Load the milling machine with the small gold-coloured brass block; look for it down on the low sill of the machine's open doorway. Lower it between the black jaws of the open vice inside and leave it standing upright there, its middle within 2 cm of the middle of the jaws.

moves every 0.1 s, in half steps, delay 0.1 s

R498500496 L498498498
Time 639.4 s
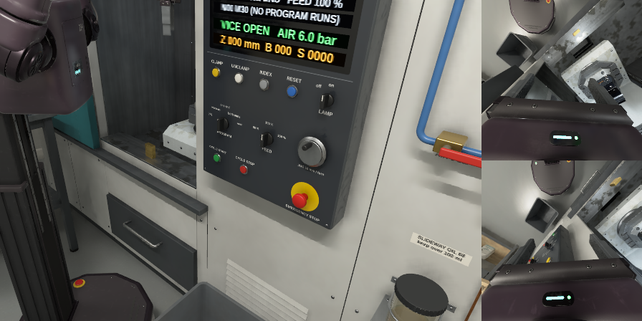C527 R448532514500600500490500600110e416469445 L434538589500600500490500600110e358472586

L498500498
L500510504
R496498498 L504524516500502500500
L508542530500504498500e510510518
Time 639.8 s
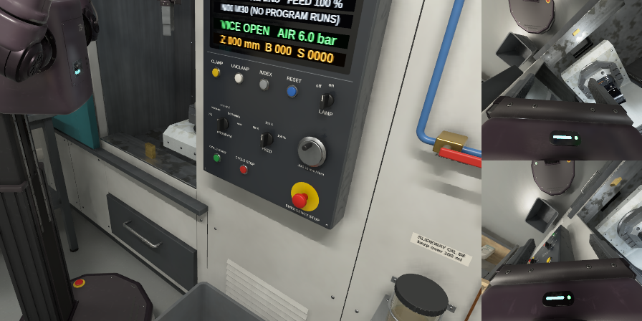C527 R448532514500600500490500600110e416469445 L434540591500600500491500600110e358472586

L512564540500506498500e512514524
L512584544498506498500e516522532
L512602544496506496500e516530540
L510620542496504494500e516536544
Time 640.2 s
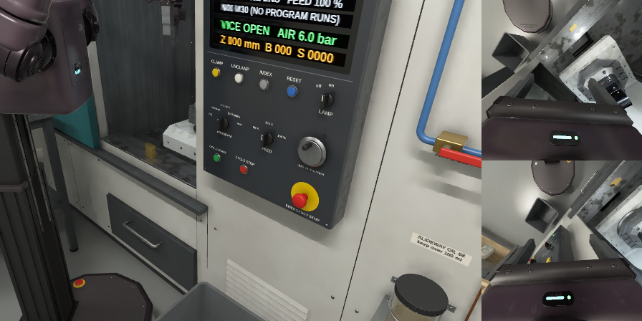C527 R448532514500600500490500600110e416469445 L437556600501600498495502600110e360476592

L506638536496504490500e516542548
L500652528494502488500e516550550
L494662518494496484500e516556550
L492664512496488480500e512562548
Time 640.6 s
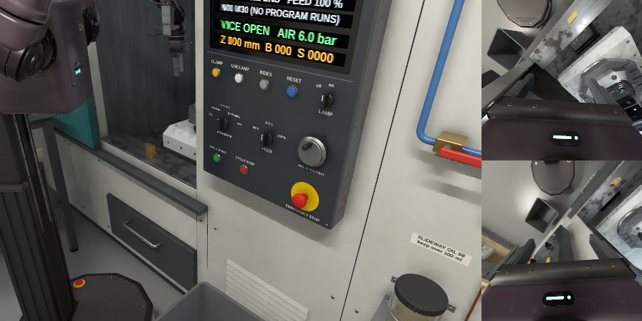C527 R448531514500600500490500600110e416469445 L439587608507600493497507600110e363485602

L488656508500480476500e510566544
L482646506504474476500e508566540
L474632500506468476500e506566536
L464620496508462478500e504566532
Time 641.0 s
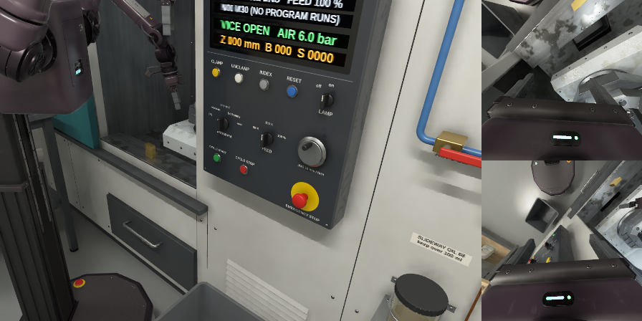C527 R448531514500600500490500600110e416469445 L436621610524597496482508598110e366498611

L450606494508458482500
L438594492508456484500
L430580492508458488500
L424566490510460492500
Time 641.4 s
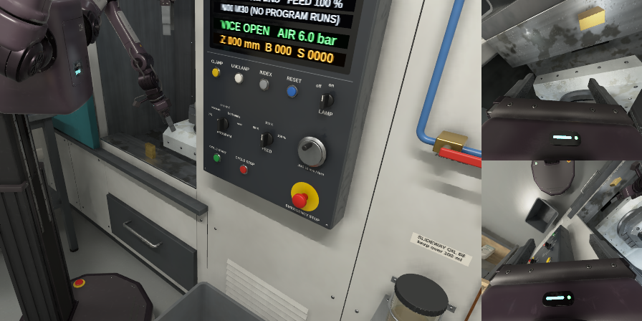C527 R448531514500600500490500600110e416469445 L423646609535593513450507587110e366515618

R498500496 L420554489510460494500
L422542490510464498500
L430530490508470500500
L440522492508476500500
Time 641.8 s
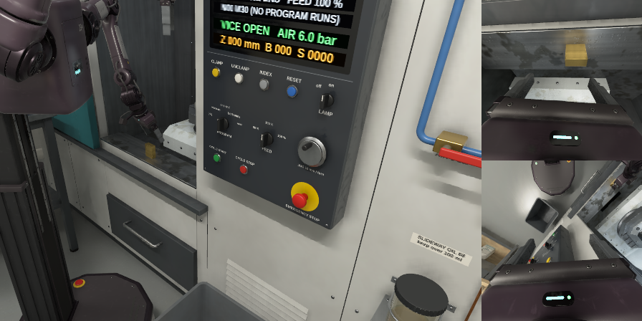C527 R448531514500600500490500600110e416469445 L409656607532591527431503572110e366522620

L454514494506482500500
L470506494504490502500
L486502496502496502500
L496500496500498500500
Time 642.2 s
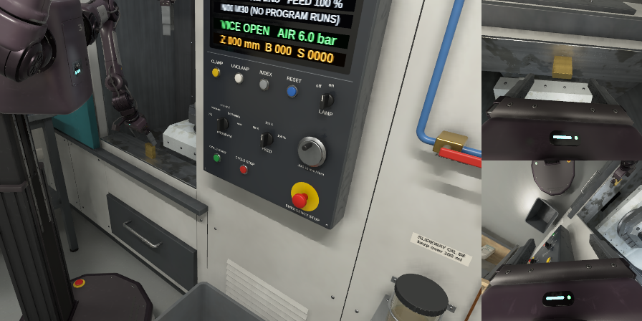C527 R448532514500600500490500600110e416469445 L400658606528590534423500564110e365527620

hold
L498498498
L498498498500500500473
L502510504
L510530512500500500470
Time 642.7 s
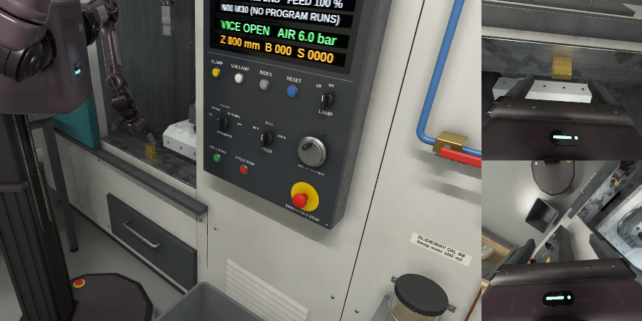C527 R448532514500600500490500600110e416469445 L400659606527590534423500563110e365527620

L514544518
L518548520500498500481
L516542518
L512534512500500498489
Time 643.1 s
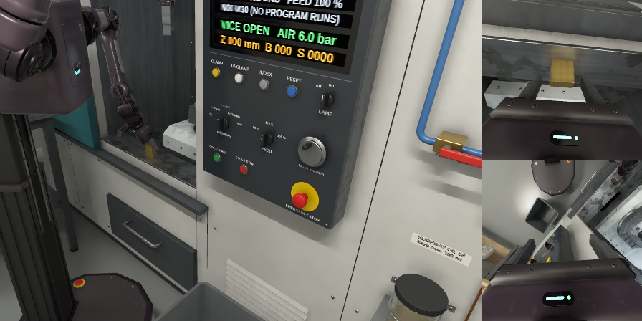C527 R448532514500600500490500600110e416469445 L404669611527590534422500563077e364536621

L506524506
L502514502
L500506502
hold
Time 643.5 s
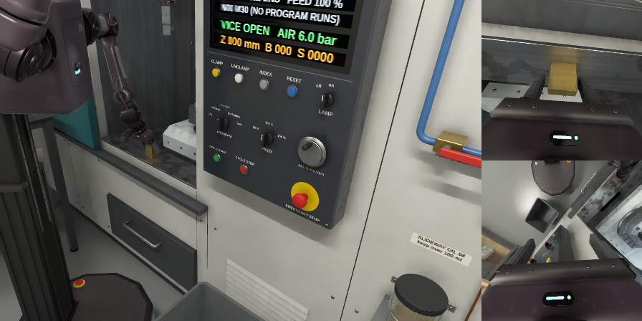C527 R448531514500600500490500600110e416469445 L405674612528590534422500563066e363542620

hold
L498498498500500500460
L498498498500500500460
L498498498502500500460
hold
L498498498500500500500
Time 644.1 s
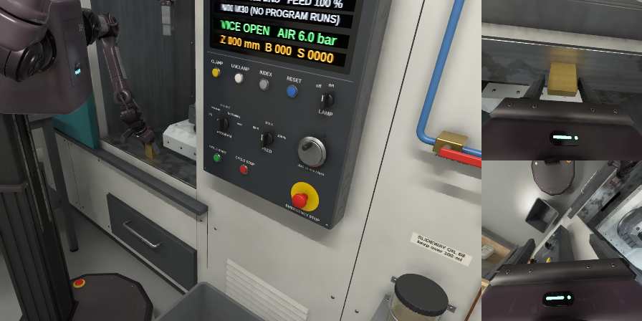C527 R448532514500600500490500600110e416469445 L405674612528590534422500563063e363542620

L498498498500500500460
L500498498500500500490
L500498498500500500490
L500498498500500500490
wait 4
L498484498498502502500
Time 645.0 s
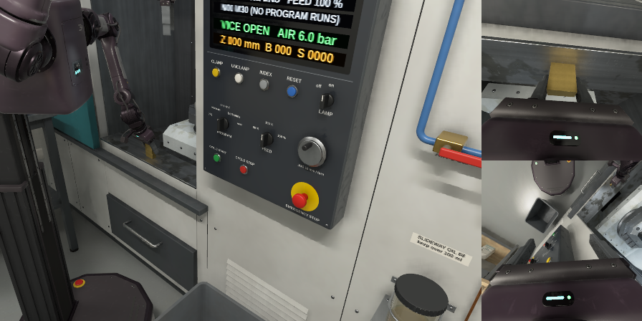C527 R448532514500600500490500600110e416469445 L405674612527590534422500563048e363542620

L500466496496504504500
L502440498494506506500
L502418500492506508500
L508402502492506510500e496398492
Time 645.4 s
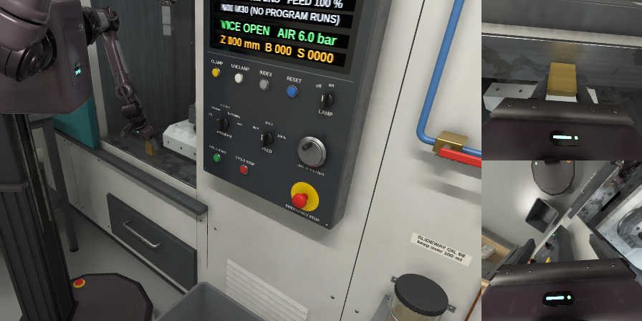C527 R448532515500600500490500600110e416469445 L406665612525592529424500565048e365529621

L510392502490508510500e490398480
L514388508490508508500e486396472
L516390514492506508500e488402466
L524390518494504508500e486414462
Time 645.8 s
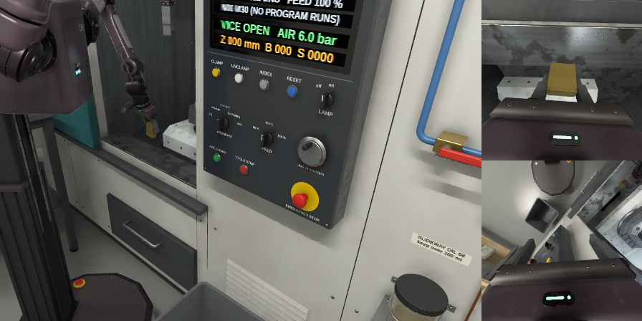C527 R448532514500600500490500600110e416469445 L408645613520595522428500569048e363511617

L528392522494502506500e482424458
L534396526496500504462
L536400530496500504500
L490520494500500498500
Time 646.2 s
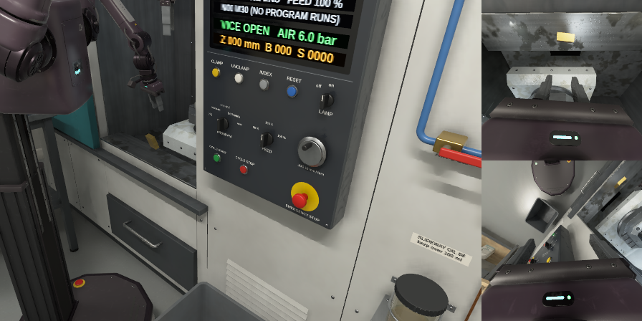C527 R448532514500600500490500600110e416469445 L416620619516597518429499570038e357491606

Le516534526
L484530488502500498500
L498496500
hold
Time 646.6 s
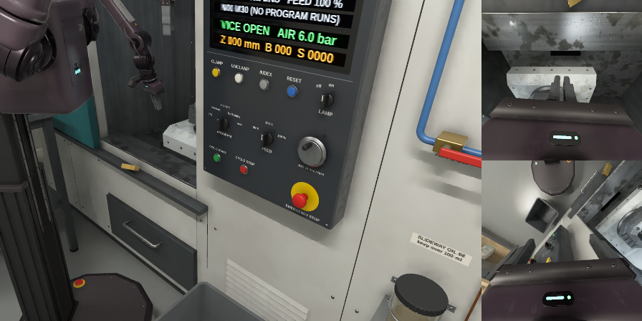C527 R448531515500600500490500600110e416469445 L413625618517597518429500570000e359494609

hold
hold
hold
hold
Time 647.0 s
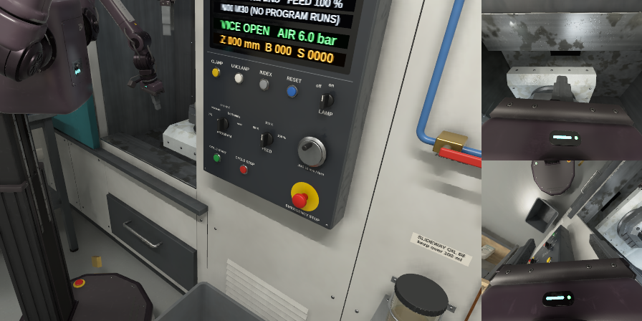C527 R448531514500600500490500600110e416469445 L413625618517597518429499570000e359494609

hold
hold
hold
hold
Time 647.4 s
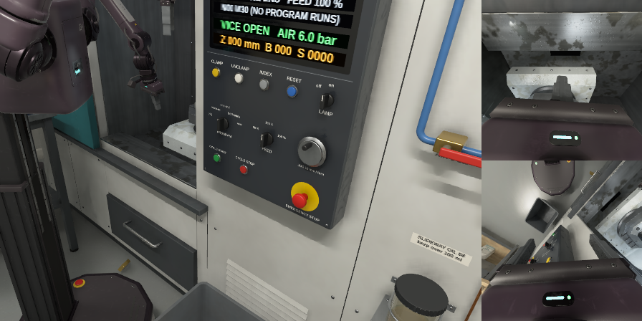C527 R448532514500600500490500600110e416469445 L413625618517597518429499570000e359495609

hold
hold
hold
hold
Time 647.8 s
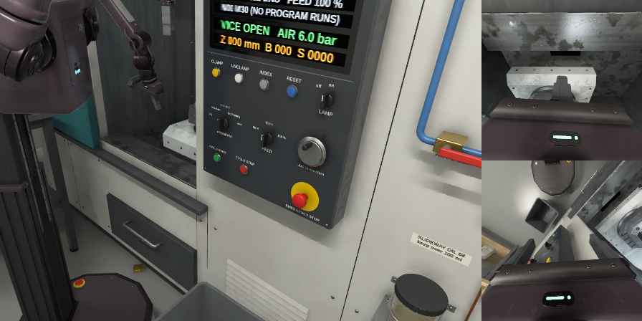C527 R448532514500600500490500600110e416469445 L413625618517597518429499570000e359495609

R496500494 L490500494500504502540
R492500488500498500500e492496496 L478502488500508502540
R490500482500496502500e488494488 L464506482498514504540
R488500478502494502500e492494484 L454510476498520504540
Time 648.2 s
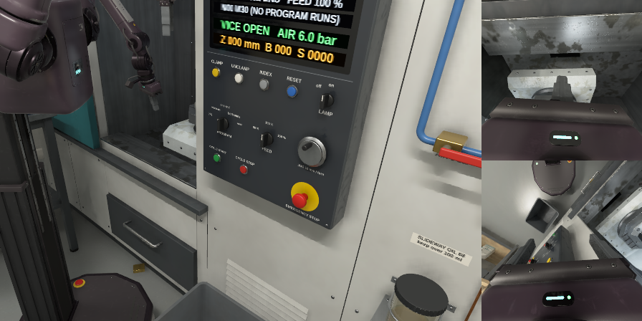C527 R447532513500600500489500599110e415468444 L410626617517597517432499573002e359494608

R484502476502494502500e492494478 L442514472496526506540
R482504472500492502500e494494474 L434516470496530508540
R482504468500492502500e500496472 L430518466496530508540
R480506468500492504500e504500468 L430520466496530508540
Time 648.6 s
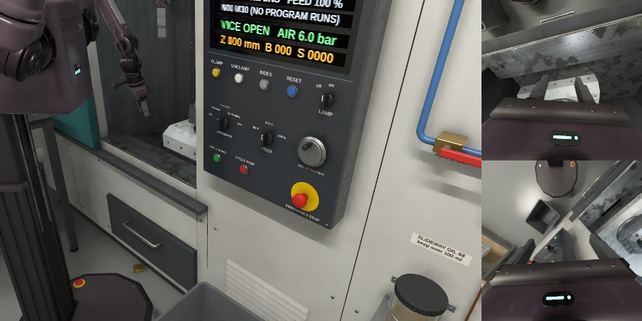C527 R444532508498600500484500599110e414467438 L398629611514598511448498586059e359491606

R480506466500492504500e502502468 L430520466496532508527
R480506466502490504500e502504468 L432518466496532508500
R482504468502492504500 L430516468496530510500
R484504468500492502500 L426516468494530510500
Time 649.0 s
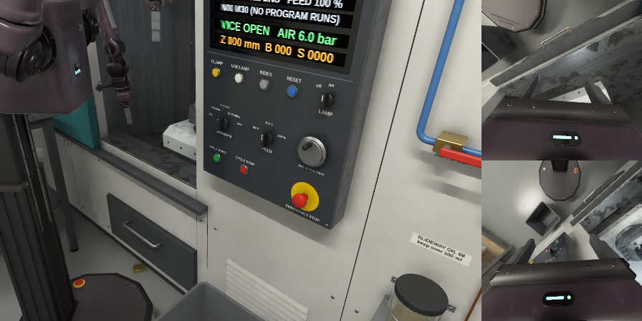C527 R441534501495600501477498597110e414467429 L383634604510599505470498595094e361490606

R486502472500492502500 L426516468494530508500
R486502478500494502500 L430518468496530508500
R490502486 L430518468496530508500
R494500490500498502500 L430516470496530508500
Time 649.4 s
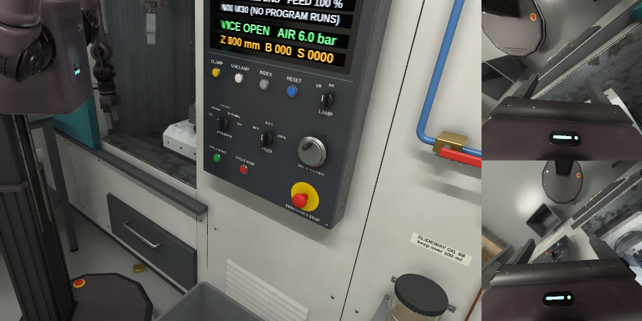C527 R438535496494600500473498596110e414468423 L367638597504600500493501600094e363492608

L436514472496528508500
L446514474496524506500
R498500496 L458510480498518504500
L470504488500512504500
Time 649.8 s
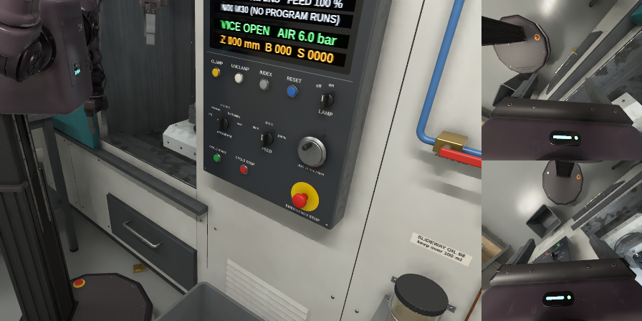C527 R438535496493600500472498596110e414468423 L355641591498600496513504599094e365498611

L484500492500506502500
L494500496
hold
hold
hold
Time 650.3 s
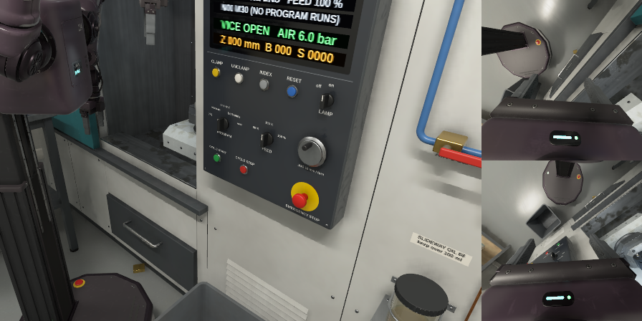C527 R438535495493600500472498596110e414468422 L352642590497600496517504599094e365500612

hold
R494498496 L498498496
R494498494
hold
hold
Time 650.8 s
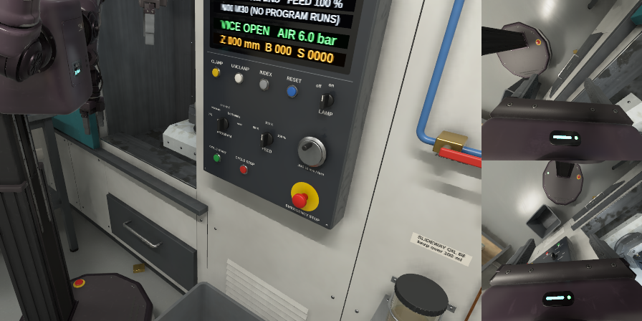C527 R437535495493600500472498596110e414468422 L352642590497600496517504599094e365500612

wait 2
L498500498500502500500
L500504498500506498500
L504508500498512496500
L508514500498518496500e510516510
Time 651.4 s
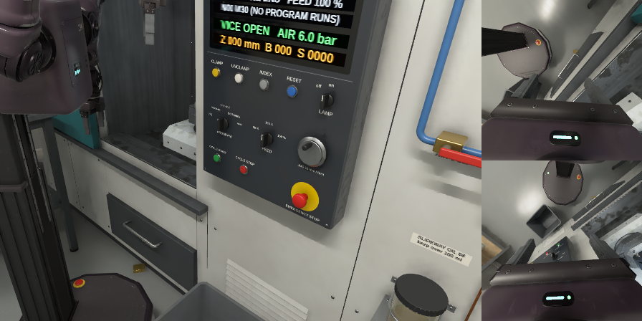C527 R437535495493600500472498596110e414468422 L352642590497600496519504598094e365500613

L512520500496524494500e512524512
L514526500496530490500e508530514
L518530500496536486500e508536516
L520534496496540484500e504542516
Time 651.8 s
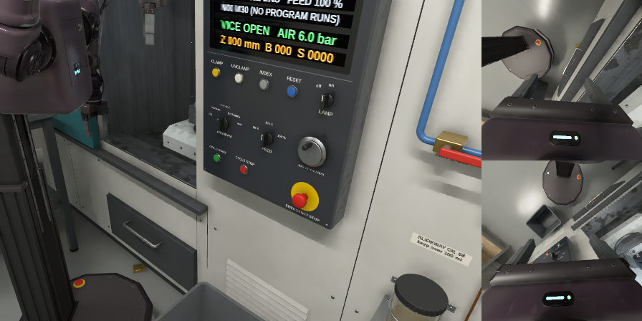C527 R437535495493600500472498596110e414468422 L355647591501600494536505593094e367505615

L522538494496544484500e504544516
L526542492498550480500e502550516
L528544490500552476500e496558514
L528548486500554474500e492564512
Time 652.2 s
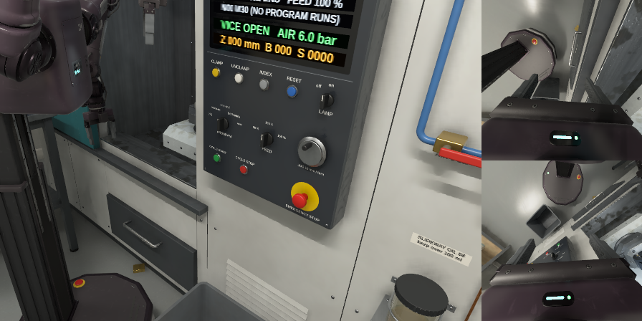C527 R437535495493600500472498596110e414468422 L361656590513598488570500572094e367519619

L526548484504556472500e488564510
L526546482508556468500e482570506
L524544482510554466500
L520542484514554466500
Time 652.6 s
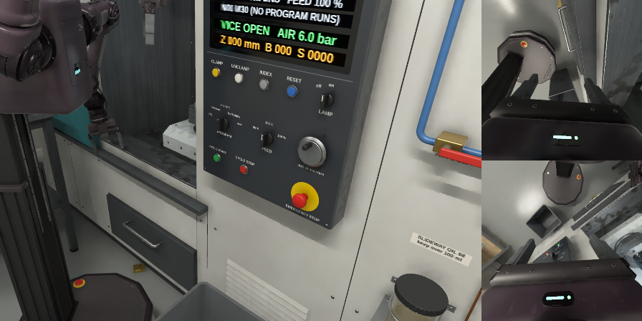C527 R437535495493600500472498596110e414468422 L367667587529594483591479537094e363534621

L516540486520554466500
L512536488524552464500e460566488
L506532492528548464500e454558484
L494526498534544468500e450554480
